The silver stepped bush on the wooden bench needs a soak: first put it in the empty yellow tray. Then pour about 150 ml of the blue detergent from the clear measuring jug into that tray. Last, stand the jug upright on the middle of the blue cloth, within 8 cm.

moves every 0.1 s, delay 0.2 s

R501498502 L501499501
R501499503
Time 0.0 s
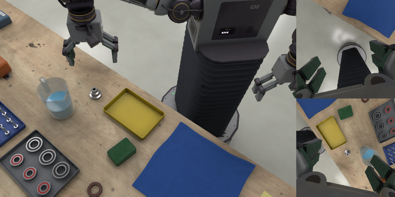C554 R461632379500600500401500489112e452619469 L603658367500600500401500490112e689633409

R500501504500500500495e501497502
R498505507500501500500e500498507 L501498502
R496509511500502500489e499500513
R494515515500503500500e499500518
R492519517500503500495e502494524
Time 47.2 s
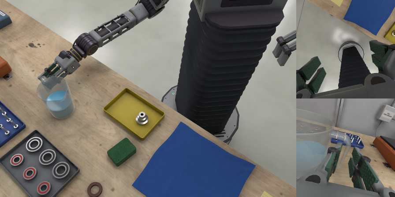C554 R395699413430530435432500573028e506681523 L603618367500600500401500489112e689592409

R498498498
hold
hold
R501498501
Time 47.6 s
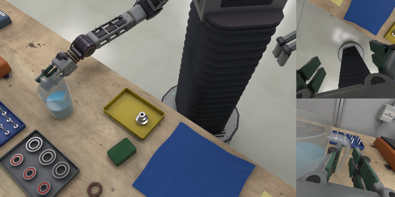C554 R393699411430530435432500573028e503681520 L603618367500600500401500489112e689592409

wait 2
R501498499
R501498497500499499472
R501499497
R500499498
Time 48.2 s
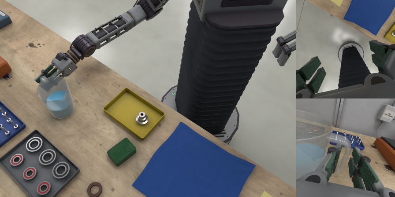C554 R393699410430530435432500573028e503681520 L603618367500600500401500489112e689592409

hold
R501499500501500501500
hold
L501499501
hold
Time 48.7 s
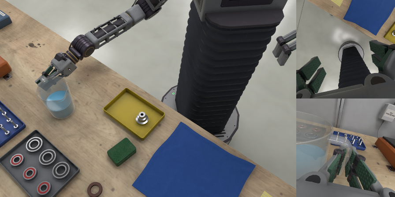C554 R392699409431531434431502573010e502681520 L603618367500600500401500489112e689592409

hold
R501498500
R502497500
R502494500
R502492501
R502489501
R502485501
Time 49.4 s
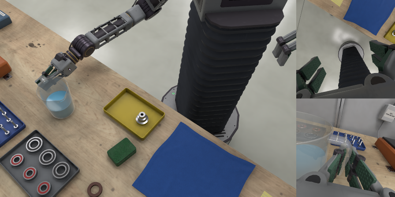C554 R393699409431531435432501573010e502681520 L603618367500600500401500489112e689592409

R502483501
R503483501
R503483501
R502483500498500498500
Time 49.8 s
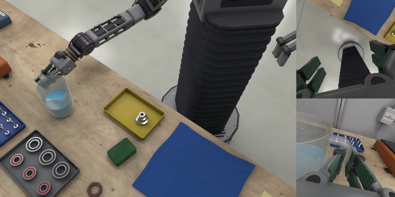C554 R393695409430531435432498573010e502681520 L603618367500600500401500489112e689592409

R502485500497500498500
R502488501
R502492502
R501494501
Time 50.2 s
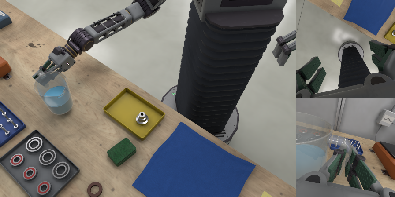C554 R393689408431531435431500573010e500680521 L603618367500600500401500489112e689592409

R501495501
hold
hold
hold
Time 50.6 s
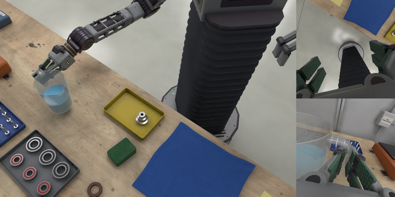C554 R393688408431531435432500573010e500680521 L603618367500600500401500489112e689592409

R502497501
hold
R502496500498499499500
R502496500499498499500
R502496499499497499500
R502495498499496499500
R502494497499495500500
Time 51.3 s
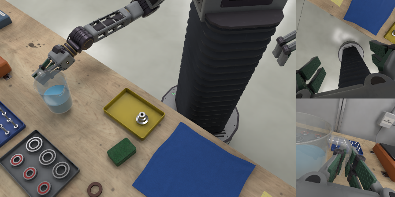C554 R394688408432531434430499572010e499679522 L603618367500600500401500489112e689592409

R503494497500494500500
R504495496500493501500
R504493494500492501500
R504493493500491501500
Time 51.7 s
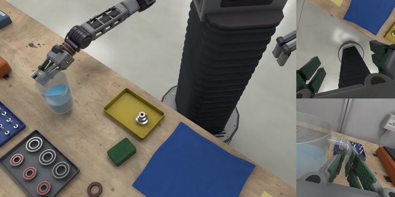C554 R394687406437531429425498566010e495673525 L603618367500600500401500489112e689592409

R505491492500490501500
R506491491500489502500
R507491490501489502500
R509491490501489503500
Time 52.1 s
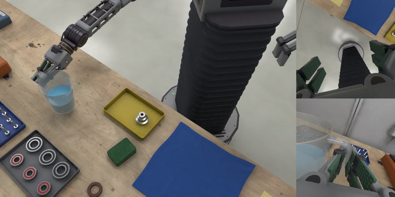C554 R395685402446530422417494555010e485662530 L603618367500600500401500489112e689592409

R510490490501489503500e473461498
R508492492500492502500e483477496
R505493495500494501500e491490495
R505494497500496501500
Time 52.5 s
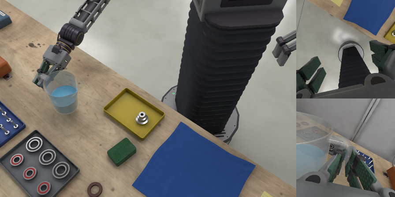C554 R398683398457530415410488541010e474644532 L603618367500600500401500489112e689592409

R505494497500496500500e495497496
R505494496500496500500e495499496
R506492495500494501500
R509490493500492502500
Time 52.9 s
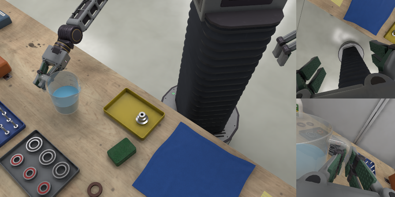C554 R400682396462530412408485535010e472642531 L603618367500600500401500489112e689592409

R513488491500491503500e511533490
R514489490500491504500e511532487
R515490489499491504500e511532485
R515491489499490504500e508527484
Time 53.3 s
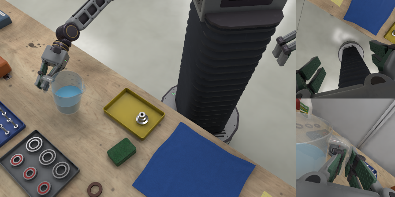C554 R403679392470530409405479524010e474650530 L603618367500600500401500489112e689592409

R515492490500491504500
R516492491500491505500
R518492491499491505500
R518494493499491505500
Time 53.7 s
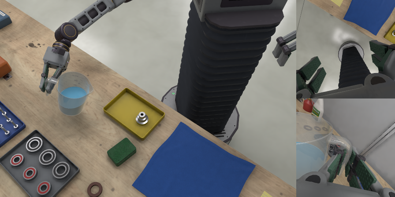C554 R408677388479528406405472512010e478660525 L603618367500600500401500489112e689592409

R518494494499492505500
R518495494499492506500
R518494494499493506500
R518495495499493506500
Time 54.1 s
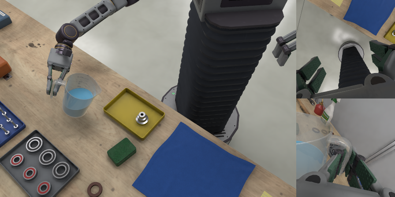C554 R416675383490526404408462499010e479664522 L603618367500600500401500489112e689592409

R518494496499493506500
R518495496499493506500
R518496497499494506500
R518496498498495506500
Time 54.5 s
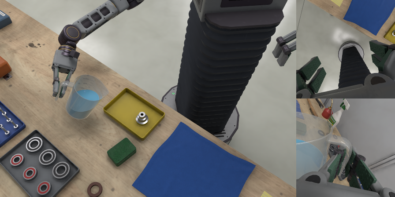C554 R423674381497524403413452491010e481667521 L603618367500600500401500489112e689592409

R516495498498496506500e501502499
R515495498499496505500
R514496499499496505500
R513496500499496505500
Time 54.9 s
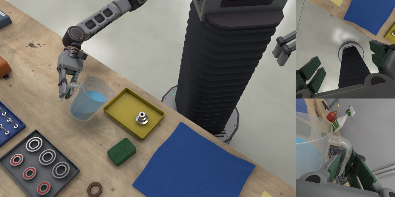C554 R429674379501522403419443486010e483669520 L603618367500600500401500489112e689592409

R511496500499497505500
R510497501499498504500
R509498502499499503500
R507497502499499502500
